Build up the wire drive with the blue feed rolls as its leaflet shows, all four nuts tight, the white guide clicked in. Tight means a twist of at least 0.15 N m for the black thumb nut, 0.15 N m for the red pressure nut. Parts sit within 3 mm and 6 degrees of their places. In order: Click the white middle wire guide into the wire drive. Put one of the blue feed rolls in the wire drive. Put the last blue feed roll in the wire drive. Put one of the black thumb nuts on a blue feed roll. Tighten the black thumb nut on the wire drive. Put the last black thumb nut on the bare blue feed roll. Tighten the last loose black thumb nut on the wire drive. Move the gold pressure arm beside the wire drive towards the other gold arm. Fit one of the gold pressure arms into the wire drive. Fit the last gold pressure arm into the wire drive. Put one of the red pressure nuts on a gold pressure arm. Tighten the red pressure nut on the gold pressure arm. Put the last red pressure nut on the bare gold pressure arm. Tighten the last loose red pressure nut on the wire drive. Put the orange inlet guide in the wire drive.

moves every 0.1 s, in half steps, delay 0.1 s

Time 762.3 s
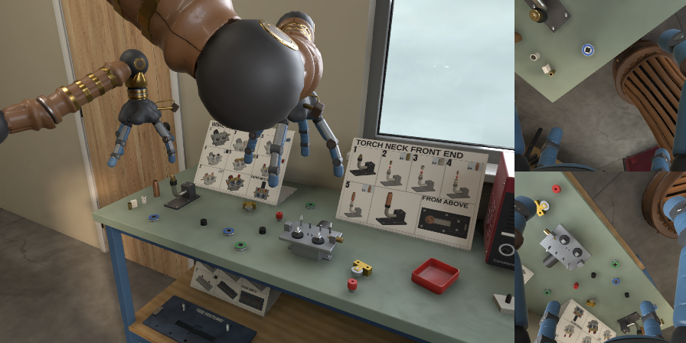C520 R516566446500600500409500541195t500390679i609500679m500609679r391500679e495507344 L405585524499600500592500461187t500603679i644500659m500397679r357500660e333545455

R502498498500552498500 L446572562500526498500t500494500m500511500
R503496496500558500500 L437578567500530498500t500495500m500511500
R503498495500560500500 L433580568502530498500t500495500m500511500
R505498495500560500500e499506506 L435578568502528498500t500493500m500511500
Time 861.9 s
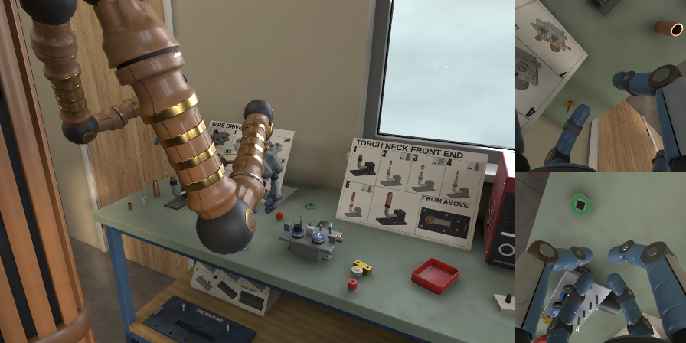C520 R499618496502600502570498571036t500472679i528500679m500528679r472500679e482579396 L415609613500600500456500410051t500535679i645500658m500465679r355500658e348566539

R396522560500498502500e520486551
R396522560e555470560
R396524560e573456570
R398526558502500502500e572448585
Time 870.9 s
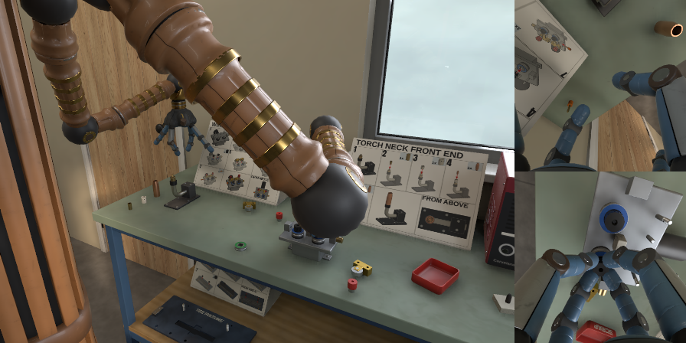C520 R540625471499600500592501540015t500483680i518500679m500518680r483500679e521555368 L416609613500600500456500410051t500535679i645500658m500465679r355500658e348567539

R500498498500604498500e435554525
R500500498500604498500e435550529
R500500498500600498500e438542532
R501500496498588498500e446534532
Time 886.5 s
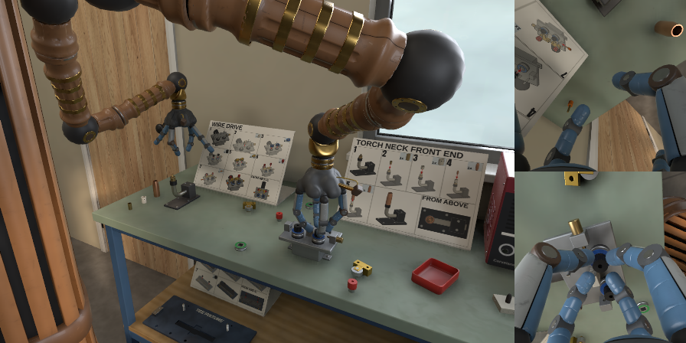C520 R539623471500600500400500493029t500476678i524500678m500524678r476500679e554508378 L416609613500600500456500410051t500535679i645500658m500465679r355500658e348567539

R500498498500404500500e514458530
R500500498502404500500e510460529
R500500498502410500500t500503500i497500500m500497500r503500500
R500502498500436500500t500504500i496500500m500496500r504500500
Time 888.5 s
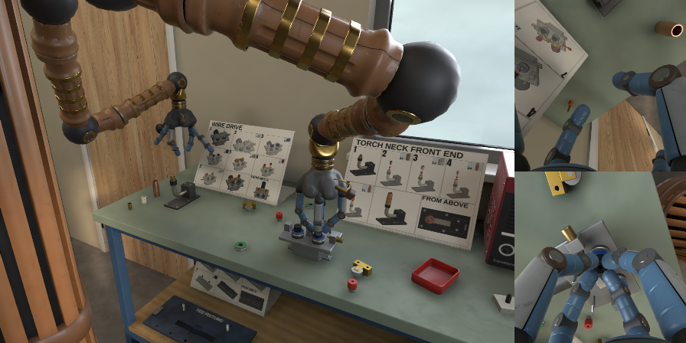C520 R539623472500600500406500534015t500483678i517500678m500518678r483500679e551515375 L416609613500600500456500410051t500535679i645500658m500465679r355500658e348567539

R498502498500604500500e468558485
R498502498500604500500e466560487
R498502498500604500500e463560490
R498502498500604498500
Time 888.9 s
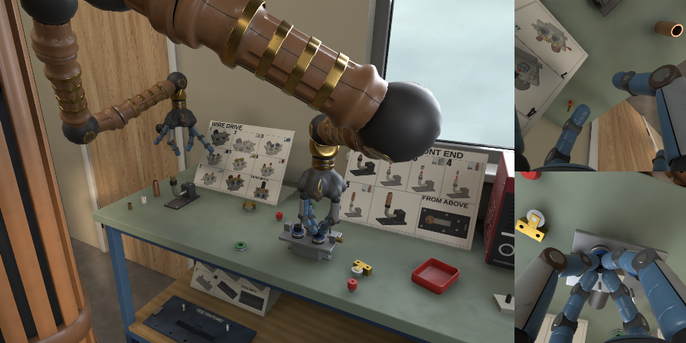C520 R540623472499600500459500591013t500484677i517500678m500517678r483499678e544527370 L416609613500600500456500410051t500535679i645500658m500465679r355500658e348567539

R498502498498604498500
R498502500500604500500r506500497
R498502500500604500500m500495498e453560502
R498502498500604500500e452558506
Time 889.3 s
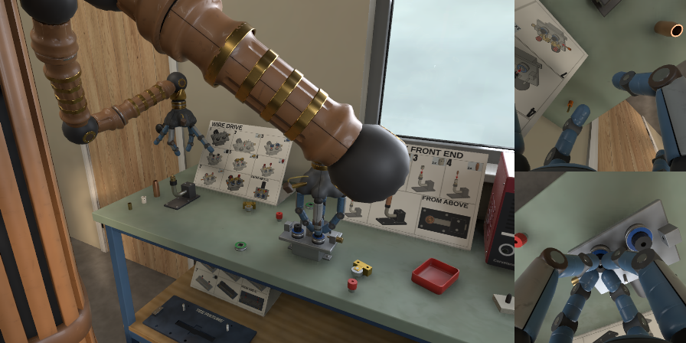C520 R540623472500600500528500596012t500484677i516499678m500516677r484499678e534542367 L416609613500600500456500410051t500535679i645500658m500465679r355500658e348567539

R498504498500604498500m500497499e447562509
R498504498498604498500t500502499i495501498m500496498r506500498e442562514
R498504500498604500500t500503499i494501498m500496498r506500498e439560520
R498506498500604500500t500503498i494501497m500495497r506500497e436558521
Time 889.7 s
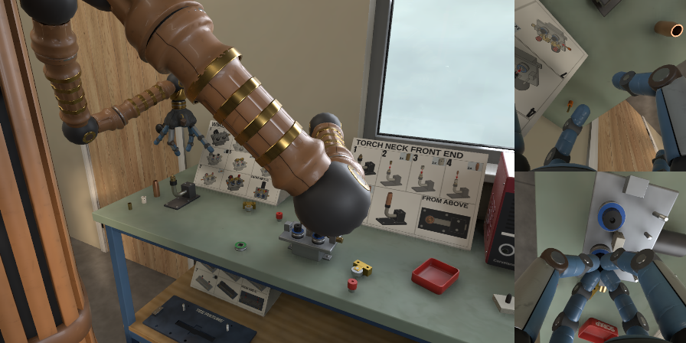C520 R540623471500600500593500537008t500486677i514499677m500513676r487500676e522555368 L416609613500600500456500410051t500535679i645500658m500465679r355500658e348567539

R498506498500604498500t500503498i493501496m500494497r507500496e434556525
R498506500500604498500t500503498i492501495m499493496r508500495e432552531
R498506500500594500500t500504498i491501495m499492496r510500495e439544530
R498504500500578500500i490501494m500491495r511500494e449534530
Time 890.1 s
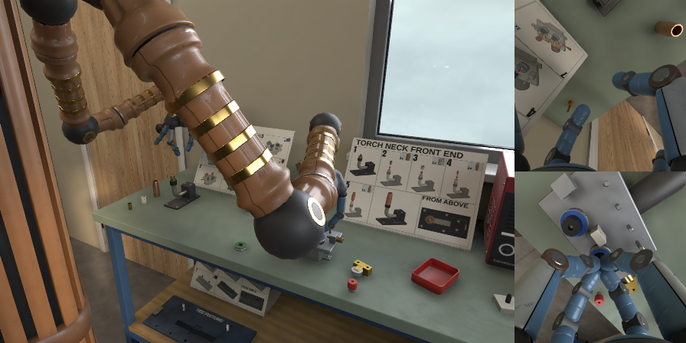C520 R540623471500600500591500459006t500487676i514499677m500513676r487500677e507567373 L416609613500600500456500410051t500535679i645500658m500465679r355500658e348567539

R498504500498558498500t500501499i494501496m500495497r507500496e463524523
R498504500498538498500t500494501i502501499m500503500r498500499e478514516
R498502500500486498500t500489503i509501502m500510503r490500502e511494498
R498500500502430498500t500489503i511501503m500512503r488500503e546472477
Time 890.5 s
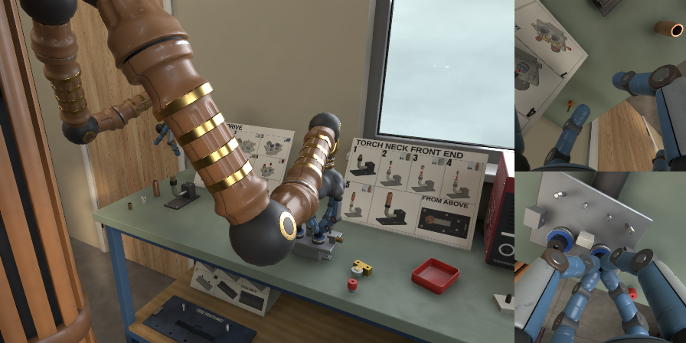C520 R540623471500600500563500422007t500486676i514499676m500513676r487500676e499573378 L416609613500600500456500410051t500535679i645500658m500465679r355500658e348567539

R500498498502402500500m500512503r489500503e565456471
R501496496500396500500r495500501e571450474
R500496498500396500500i501500500m500502500r499500500e572446478
R498496498500396502500m500499500e569444482
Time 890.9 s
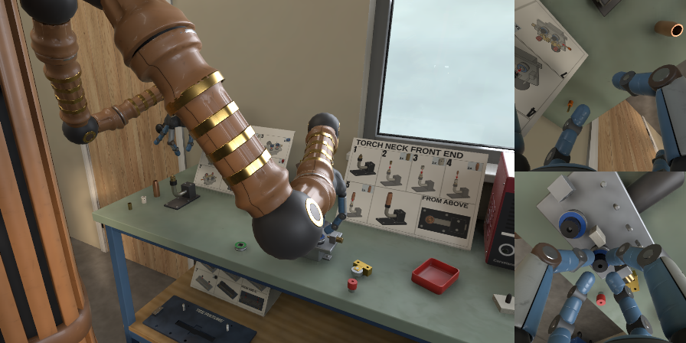C520 R540623471501600500597499475030t500476679i524500679m500525679r475500679e511565372 L416609613500600500456500410051t500535679i645500658m500465679r355500658e348567539

R498496498502396502500e566440485
R500498498502398502500e563440491
R500498498500398502500e560438496
R498498498500398502500e557438500
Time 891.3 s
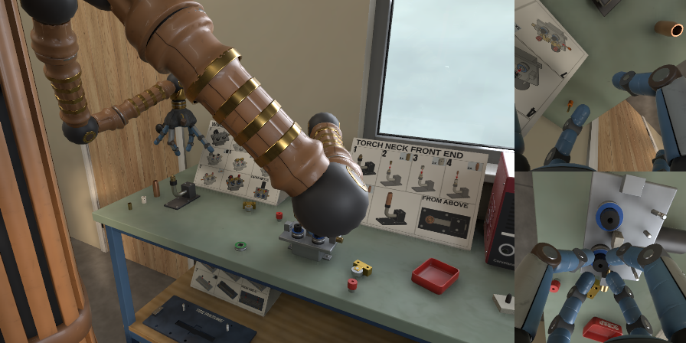C520 R540623472501600500586500551030t500475679i524500679m500525679r476500679e525552368 L416609613500600500456500410051t500535679i645500658m500465679r355500658e348567539

R500498498502398502500e553438501
R500498498502398502500e550440504
R498498498500398502500e547440510
R498498498500398500500e542440513
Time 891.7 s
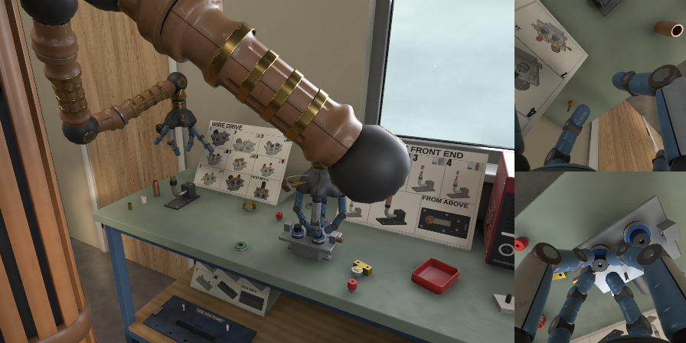C520 R540623472500600500533500594029t500475679i524500679m500524679r476500679e537538368 L416609613500600500456500410051t500535679i645500658m500465679r355500658e348567539

R498498498502398500500e538440514
R498498498500400502500
R498498498500400502500
R501498496500398500500
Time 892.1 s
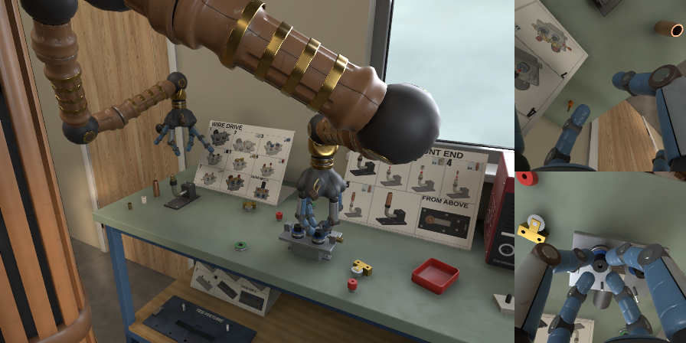C520 R539623472500600500456500590029t500475679i524500679m500524679r476500679e546525371 L416609613500600500456500410051t500535679i645500658m500465679r355500658e348567539

R501498496500398500500e528444524
R498498498500398502500e527444528
R498498498500398502500e523448527
R500498498502400500500e519452526
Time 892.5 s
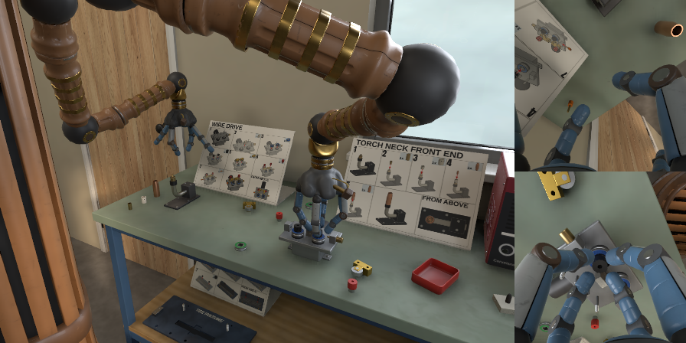C520 R539623471500600499405501533029t500475679i524500679m500524679r476500679e552513376 L416609613500600500456500410051t500535679i645500658m500465679r355500658e348567539

R500498498502400500500
R498498498500402500500
R498500498500404500500
R498500498500404502500
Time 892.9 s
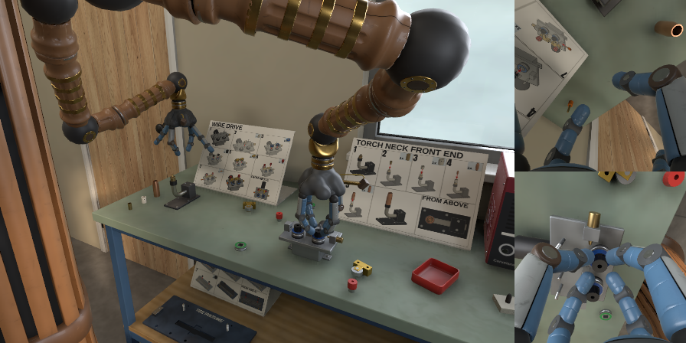C520 R539623471501600500414500448029t500475679i524500679m500524679r476500679e556502381 L416609613500600500456500410051t500535679i645500658m500465679r355500658e348566539

R500502498500420500500t500505500i496500500m500495500r505500500e508468528
R500502498500448500500e506478522
R498500498500474500500t500505500i496500500m500495500r505500500
Rt500505500i495500500m500495500r505500500
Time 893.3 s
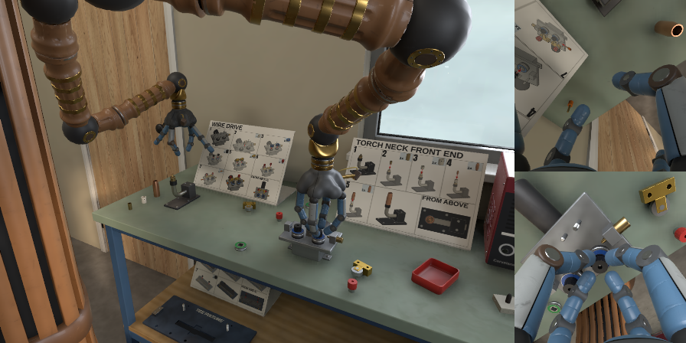C520 R540624471500600500454500411025t500478679i523500679m500522679r478500679e557495386 L416609613500600500456500410051t500535679i645500658m500465679r355500658e348567539

Rt500505500i495500500m500495500r505500500
R498500498502500500500t500500499i495500500m500495500r506500500
Rt500502499i498500499m500497499r503500499
Rt500506497i493500496m500492495r508500495
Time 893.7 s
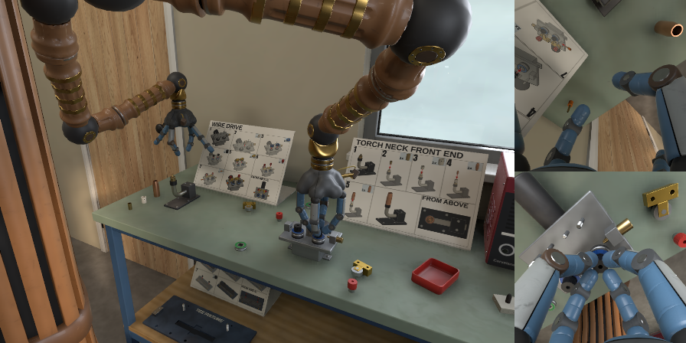C520 R539623471500600500461500408016t500482680i518500680m500518680r482500680e558495386 L416609613500600500456500410051t500535679i645500658m500465679r355500658e348567539

R500502498500528500500t500507497i492501495
R500502498500568500500r508500495
R501500496500592500500
R501500496500600500500m499492496e488544477
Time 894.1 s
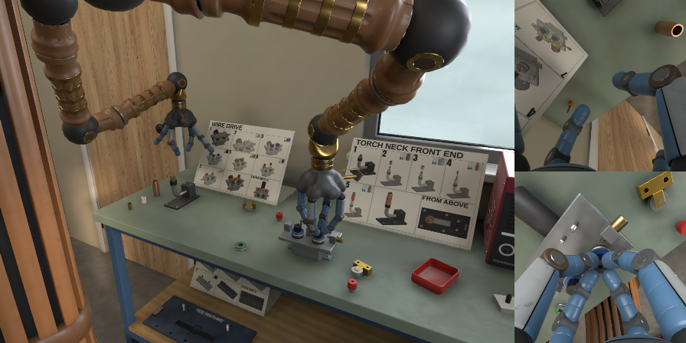C520 R539623471500600500447500415014t500483679i517500679m501517679r483500679e557498384 L416609613500600500456500410051t500535679i645500658m500465679r355500658e348567539

R498502498500602500500i494500497e488544481
R498502498500602500500e484548478
R498500498500600500500e480550477
R498502498500600500500e479552481
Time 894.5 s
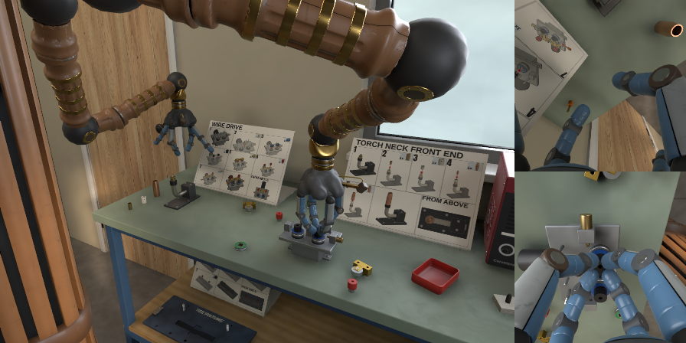C520 R539623471500600500401500484013t500484679i516500678m500516679r484500678e554507378 L416609613500600500456500410051t500535679i645500658m500465679r355500658e348567539

R498502498500602500500
R498502498500604500500
R498504498498604500500
R498504498498606500500t500503499i495501498m500495498r505500498
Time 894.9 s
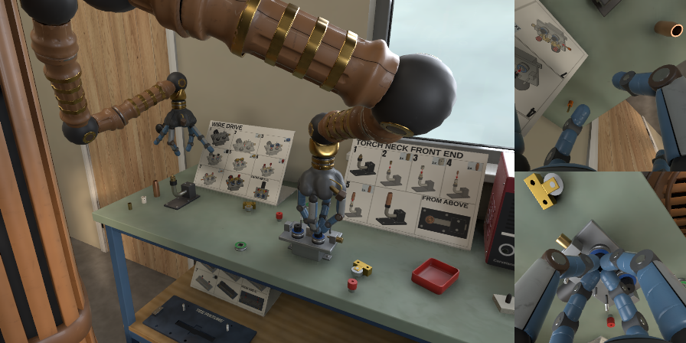C520 R539623472500600500418499558007t500486677i514499677m500513677r487500677e549519373 L416609613500600500456500410051t500535679i645500658m500465679r355500658e348567539

R498504498500606500500t500504498i494501497m500494497r506500497e466558489
R499504496500606500500t500504498i493501496m499493496r508500496e464558488
R499506496500606500500t500505497i492501495m499492495r509500495e459562491
R498506498500604500500i491501494m499490494r510500494
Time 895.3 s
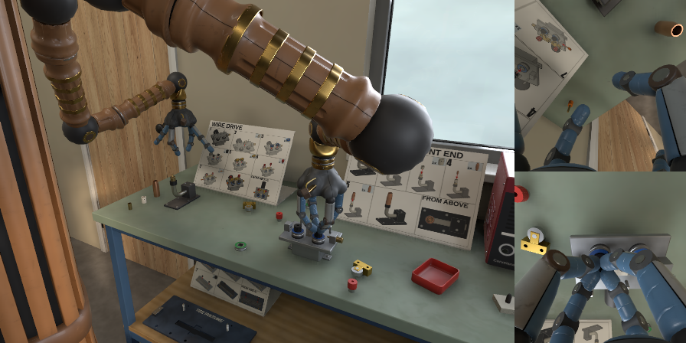C520 R540623472500600500475500597006t500488677i514499677m501513677r487500677e541532369 L416609613500600500456500410051t500535679i645500658m500465679r355500658e348567539

R496504497498604500500t500505497i490501494m499489494r511500494
R496504497498606500500
R496504497500606500500e446564505
R497504495500606500500e443560507
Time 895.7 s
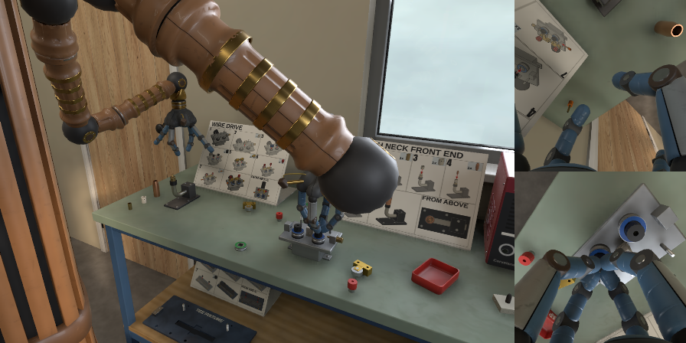C520 R540623472500600500561500579004t500488676i514499677m501512677r487500677e531546368 L416609613500600500456500410051t500535679i645500658m500465679r355500658e348567539

R496504497500606500500e438562514
R496504497500606500500i489501494e435560519
R496504497500606500500e434558523
R498504500500606500500e433556529
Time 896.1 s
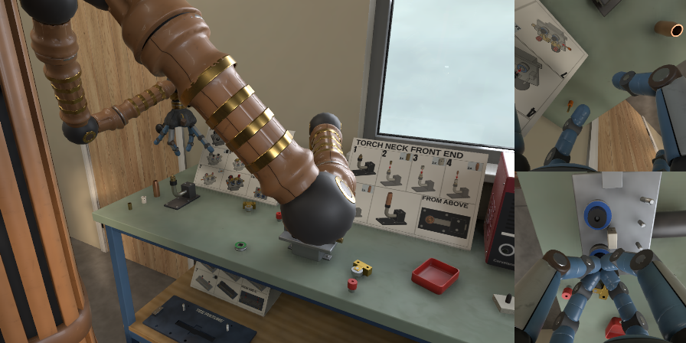C520 R540623471500600500598500521004t500488676i514499677m501512677r487500677e517559369 L416609613500600500456500410051t500535679i645500658m500465679r355500658e348567539

R498504500500600500500e436550532
R498504500500588500500e443540529
R498504500500574498500i490501494m499491494r510500494e454530527
R498504500500554498500t500499499i496501497m499497497r504500497
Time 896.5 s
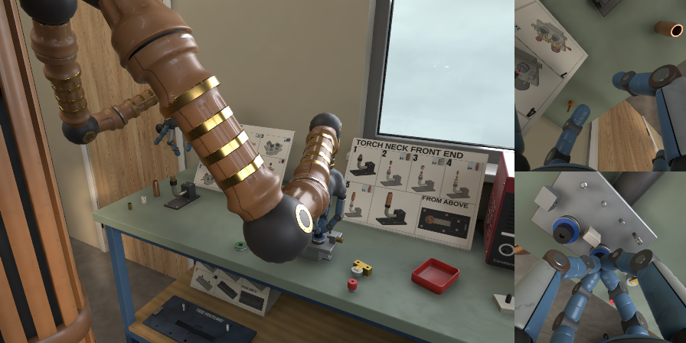C520 R540623471499600500580501440004t500488676i514499677m501512677r487500677e504569375 L416609613500600500456500410051t500535679i645500658m500465679r355500658e348567539

R500504500500520500500t500492501i505501500m500506500r494500500
R500502500500462500500t500488503i510501502m500511502r489500502
R500500498500416498500i512501503m500512503r488500503e557464473
R501498496500398498500i507500503m500510503r490500503e572450468
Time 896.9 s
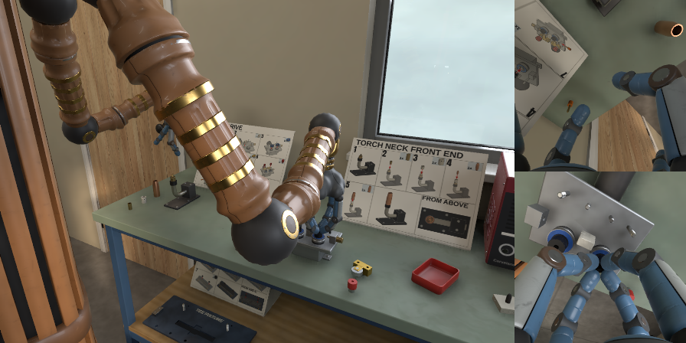C520 R540623471500600500574500433016t500481677i517500677m500516676r483500676e501571377 L416609613500600500456500410051t500535679i645500658m500465679r355500658e348567539

R501496496502394500500i503500501m500504501r497500501e573446472
R498496498502394502500t500499500m500501500e570444478
R499496496500394502500m500499500e569442484
R499496496500396502500e566440489
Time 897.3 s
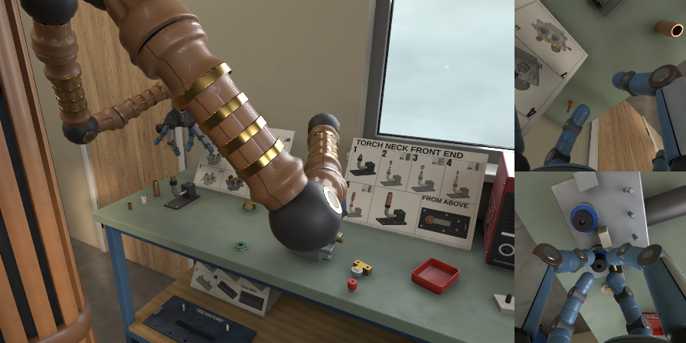C520 R540623472501600500600499506029t500476679i524500679m500525679r475500679e517560370 L416609613500600500456500410051t500535679i645500658m500465679r355500658e348567539

R498496498502396502500e563438493
R500496498502396502500e558436498
R500498498500396502500e554436503
R500498498500396502500e552438507
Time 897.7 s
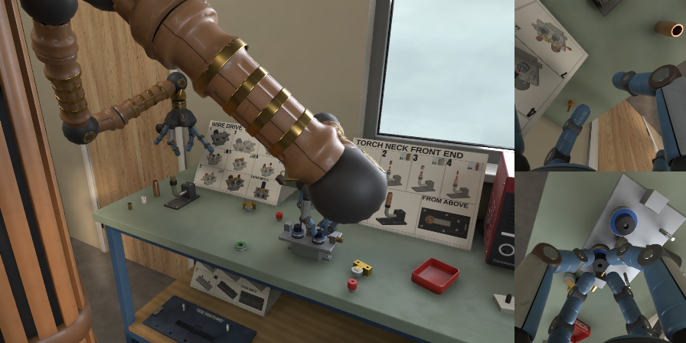C520 R540623472501600500565500576029t500476679i525500679m500525679r475500679e530546368 L416609613500600500456500410051t500535679i645500658m500465679r355500658e348567539

R498498498502396502500e547438508
R499498496502396502500e545438509
R500498498500396500500e542440515
R498498498500396500500e537442520
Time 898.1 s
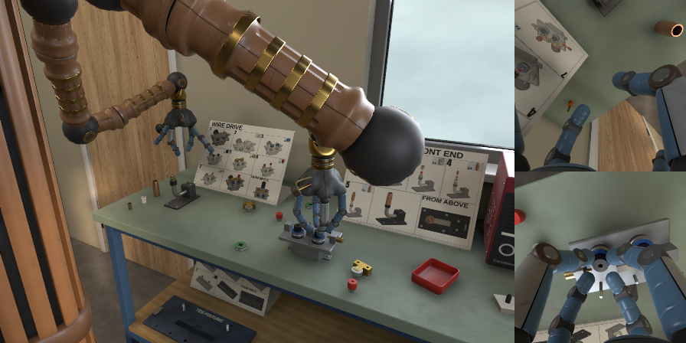C520 R540623472500600500490500599029t500476679i525500679m500524679r475500679e541532369 L416609613500600500456500410051t500535679i645500658m500465679r355500658e348567539

R498498498500396502500e535442519
R498498498500398502500e530444521
R500498498500400500500e526448522
R500496498502400500500e524448523
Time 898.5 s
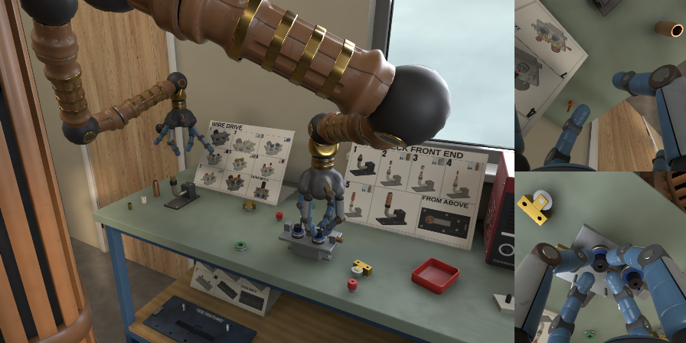C520 R539623472500600499421500562029t500476679i525500679m500524679r475500679e549519373 L416609613500600500456500410051t500535679i645500658m500465679r355500658e348567539

R498498498500400502500e523450525
R498498498500402500500e521452527
R500498498500402500500e517454526
R498498498500400500500e515456528
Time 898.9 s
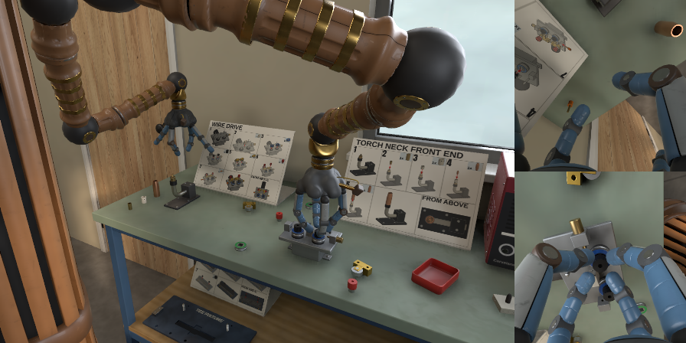C520 R539623471500600500401500490029t500476679i525500679m500524679r475500679e554508378 L416609613500600500456500410051t500535679i645500658m500465679r355500658e348567539

R498500498500402500500t500502500i498500500m500498500r502500500e512460529
R498502498500426502500t500505500i495500500m500494500r506500500e509472524
R500502498500454502500t500505500i495500500e505484515
R498502498502478500500t500505500i494500500m500494500r506500500e500496508
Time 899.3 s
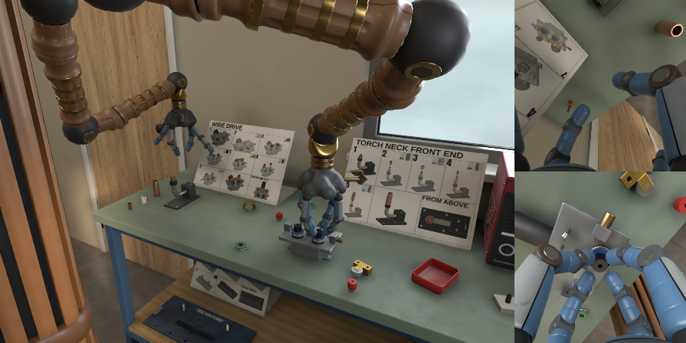C520 R539623471500600500430500428025t500478679i523500679m500523679r477500679e557499384 L416609613500600500456500410051t500535679i645500658m500465679r355500658e348567539

Rt500505500i494500500m500494500r506500500
R499500496500500500500t500505500i494500500m500499500r506500500
R498500498500500500500t500501499i497500498m500497498r503500498
R498502498500502500500t500505497i492500495m500491495r509500495
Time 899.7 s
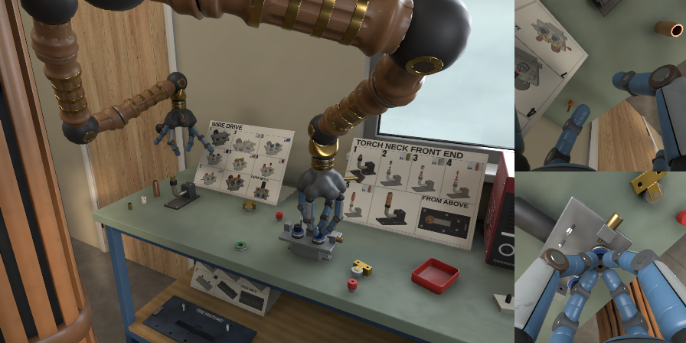C520 R539623471500600500438500422015t500483680i518500680m500518680r482500680e557498384 L416609613500600500456500410051t500535679i645500658m500465679r355500658e348567539

R498502498500534500500t500505496i491500494m500490494r509500494
R500500498500572500500m500491496r508500496
R498500498500592500500i492501496
R498500498500596500500t500504498e486544479
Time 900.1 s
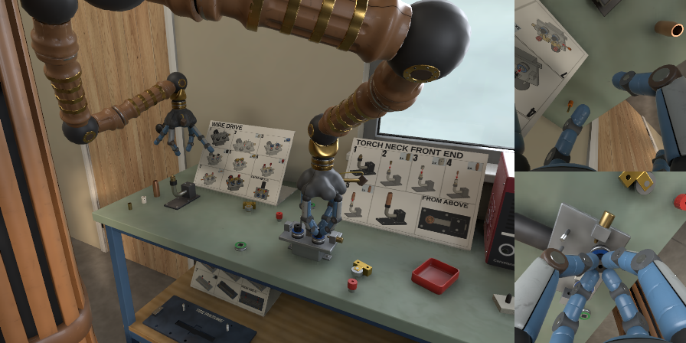C520 R539624471500600500420500441013t500484678i517500679m500516679r484501679e556501382 L416609613500600500456500410051t500535679i645500658m500465679r355500658e348567539

R500500498500596500500r507499496e486544481
R500502498500596500500e482548480
R500502498500598498500e479552481
R500504498500598498500t500502499i494501497m499494497r506500497e477552483
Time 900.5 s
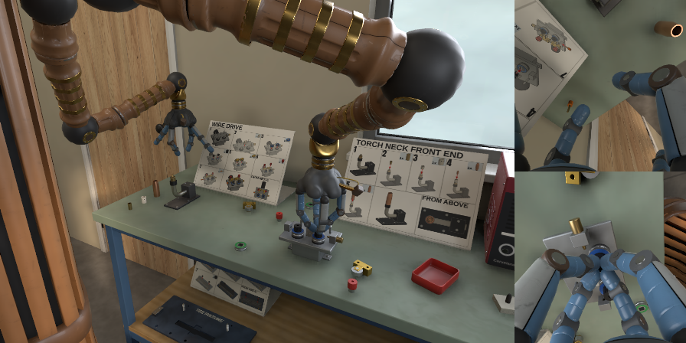C520 R539623472499600500400499509006t500487677i514499677m501513677r487500677e553511376 L416609613500600500456500410051t500535679i645500658m500465679r355500658e348567539

R500504498500596500500t500503499i493501496m499493496r507500496
R500504498500596500500i492501496m499492496r508500496
R501504496500598500500t500504498i491501495m499491495r509500495
R499504496500596500500i490502494m499490494r510499494e469554490
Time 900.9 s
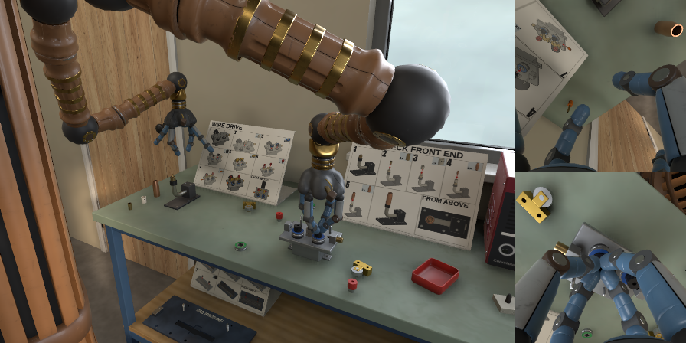C520 R539623472500600500426500567005t500488676i514499677m501512677r487500677e547522372 L416609613500600500456500410051t500535679i645500658m500465679r355500658e348567539

R499504496498596500500t500505497i489502493m498489493r511498493
R499504496498596500500i488502493m498489493r513497493
R499504496500584500500t500506496i487502492m498488492r514497492
R497504495500568500500t500507495i486502491m498486491r515497491
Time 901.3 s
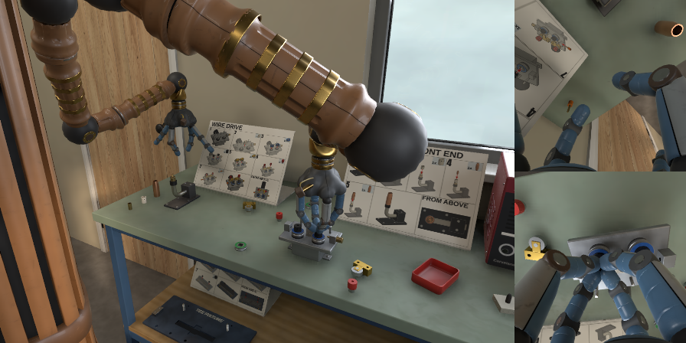C520 R540623472500600500490500599004t500488676i513498677m502511677r487503677e540534369 L416609613500600500456500410051t500535679i645500658m500465679r355500658e348567539

R497504495498562500500t500508495i484502490r516496490e475534503
R499502496498558500500t500509495i483502490m497484490r517495490e477530503
R499502496500546500500t500510494i482503489m496483489r518494489e479526502
R497502493500530500500i481503488m496482488r519493488
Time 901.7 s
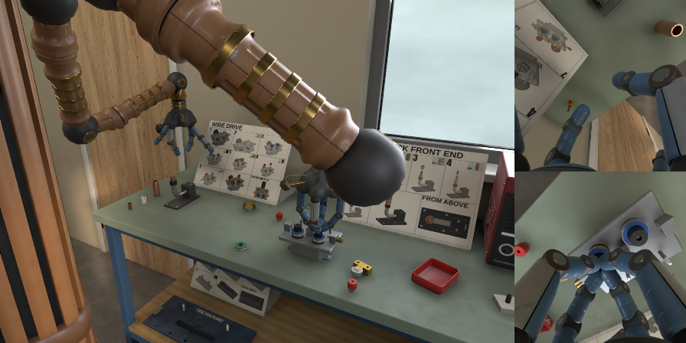C520 R540623472500600500540500591004t500488676i513497677m504512677r487506677e534542368 L416609613500600500456500410051t500535679i645500658m500465679r355500658e348567539

R497502493500522500500t500511493r520493487
R498498498500498500500t500512493i479503487m496480487
Rt500513492i478503486m496479486r522492486
Ri478503485m496478485r523493485
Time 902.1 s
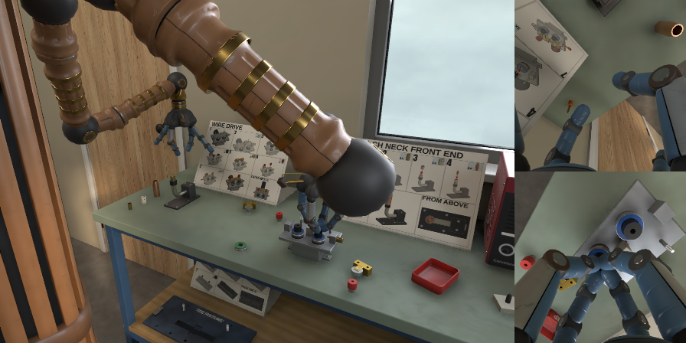C520 R540623472500600501558499582004t500488676i513497677m504511677r488508677e532544367 L416609613500600500456500410051t500535679i645500658m500465679r355500658e348567539

Rt500514491i477503484m496477484r524493484
Ri476503483r525493483
R499500496500502500500
R499502496500514500500
R501504496500530500500
R499504496500526500500
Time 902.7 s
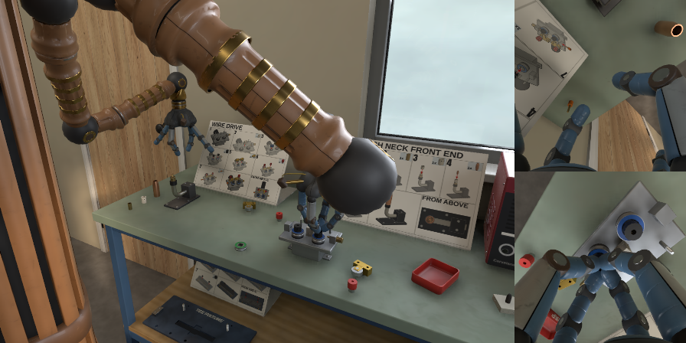C520 R540623472500600500555499583003t500488676i513497677m504511677r487507677e531545367 L416609613500600500456500410051t500535679i645500658m500465679r355500658e348567539

hold
hold
R499502496r524493483
R499500496t500510493i482504488m496483488r518493488
R499498496t500498498i497504496m496499496r502493496
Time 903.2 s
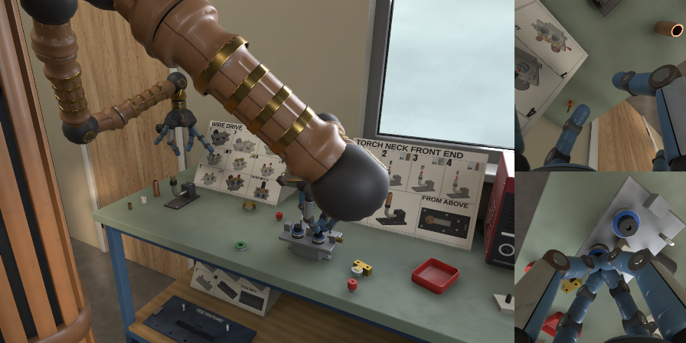C520 R540623472500600501566499575004t500488676i513496677m504511677r488508677e530547367 L416609613500600500456500410051t500535679i645500658m500465679r355500658e348567539

Rt500488502i511504501m496513501r488493501
Rt500486503i514503502m496516503r485493502
R499494496r486496503
R500486498r493499502
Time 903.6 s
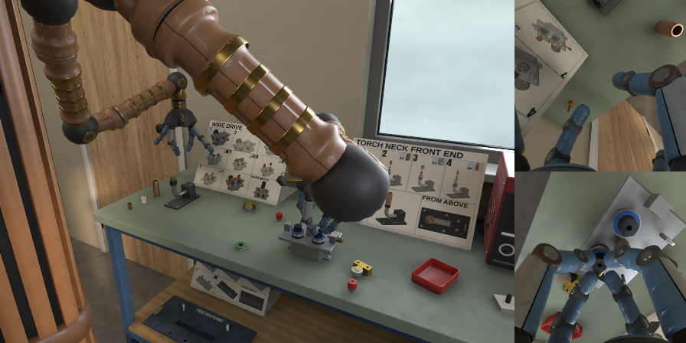C520 R540623472500600500566500575027t500476678i523500677m500523677r477501677e529547367 L416609613500600500456500410051t500535679i645500658m500465679r355500658e348567539

R504478499500502500500t500497500i504500501m500504501r497499501
R516476493500510502500t500492500i508500500m500508500r493500500
R531480488500518502500t500487500i513500500m500513500r488500500e507492497
R553494480500530502500t500484500i516500500m500516500r483500500e504494499
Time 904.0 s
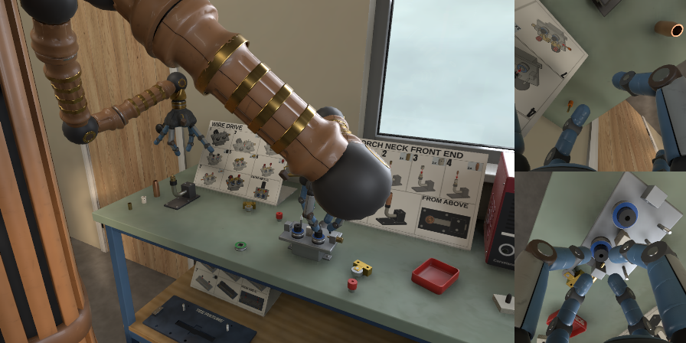C520 R543619471500600500570500571042t500469679i530500678m500531679r470500678e530546367 L416609613500600500456500410051t500535679i645500658m500465679r355500658e348567539

R575508473497540504500t500486500i515500500m500515500r485500500e500502500
R587524467497546504500e495506505
R585536465497546504500e494508507
R565550460496534501500e493508505
